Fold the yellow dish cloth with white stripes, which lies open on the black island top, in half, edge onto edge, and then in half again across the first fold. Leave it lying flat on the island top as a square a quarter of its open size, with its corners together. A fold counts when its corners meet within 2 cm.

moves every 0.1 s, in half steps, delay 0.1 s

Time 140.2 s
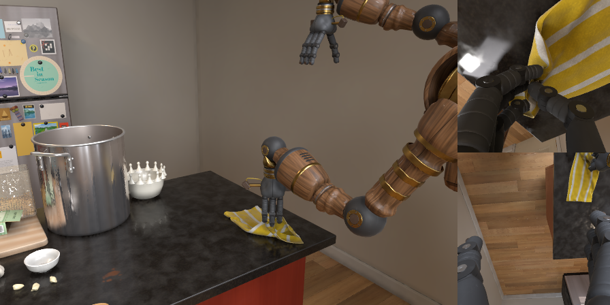C517 R581516581500600500417500444126t500425645i523574647m500574647r477574647e648488537 L534636522500600494512506599000t500502641i523501642m500486648r477501642e582601460

L502494518t500489494i500502499
Lm500518493
Lt500488493r500502499
Li500501500
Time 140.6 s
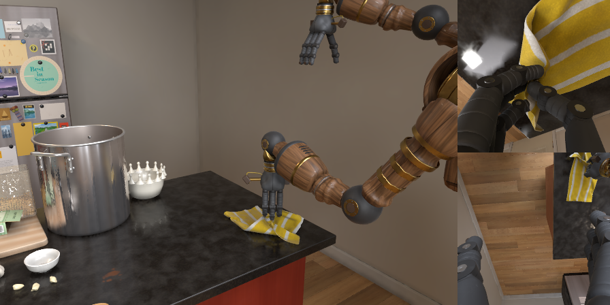C517 R581516581500600500417500444126t500425645i523574647m500574647r477574647e648488537 L534635526500600492510508599000t500501641i523503642m500486648r477502642e583600463

hold
Lt500489494m500519493
hold
hold
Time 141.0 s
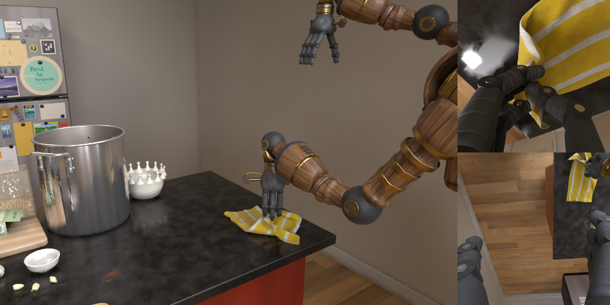C517 R581516581500600500417500444126t500425645i523574647m500574647r477574647e648488537 L534635526500600493510507599000t500500641i523503642m500485649r477503642e583600463

Li500501500
L502492500502496500500
L507484505506490499500t500489493
L509476509510486497500m500520492r500501500
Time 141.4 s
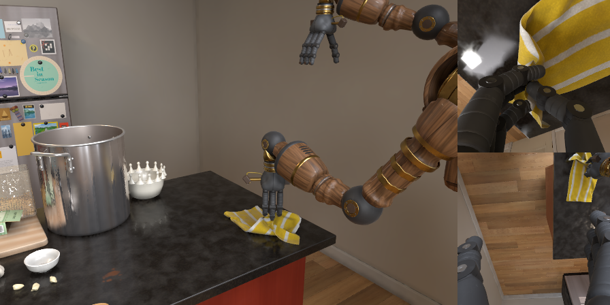C517 R581516581500600500417500444126t500425645i523574647m500574647r477574647e648488537 L535634526500600494508506599000t500500641i523504642m500485649r477503642e583600463

L509472511510484497500
L509472509510484497500
L509474509512484497500
L507482507508488497500
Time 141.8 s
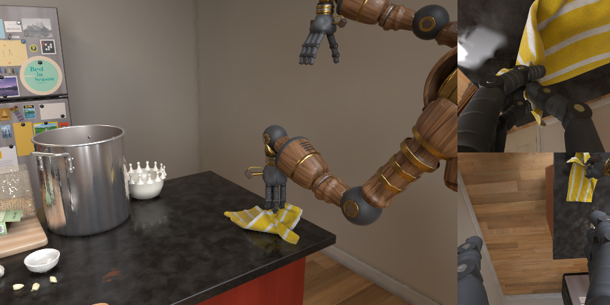C517 R581516581500600500417500444126t500425645i523574647m500574647r477574647e648488537 L537628529502600502496498600000t500500641i523504642m500485649r477504642e582600461

hold
L500496502t500489494
L500498500
hold
